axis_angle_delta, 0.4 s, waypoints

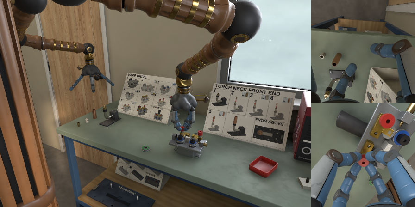R 604 -109 117, 0 0 -100, -100 -5 0, 20, tips 0 -19 179, 20 0 179, 0 21 180, -19 0 180. L 451 655 168, 0 0 -100, 32 95 0, 50, tips 0 35 179, 146 0 157, 0 -35 179, -146 0 158. Base. Camera -91 -793 606, 57 74 -35, 79 -61 -1

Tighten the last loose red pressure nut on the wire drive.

right position: 0.0 0.0 -0.1; rotation: -0.01 0.01 -1.00 13.3; gripper: 0.2; thumb: 0.0 1.9 -1.2; index: -2.8 0.0 -1.8; middle: 0.1 -3.0 -1.9; ring: 2.9 0.1 -1.9
left position: 0.0 0.0 0.0; gripper: 5.0; thumb: 0.0 0.0 -0.1; index: -0.1 0.0 0.0; middle: 0.0 0.0 0.1; ring: 0.0 0.0 0.0
base: 0.0 0.0 0.0
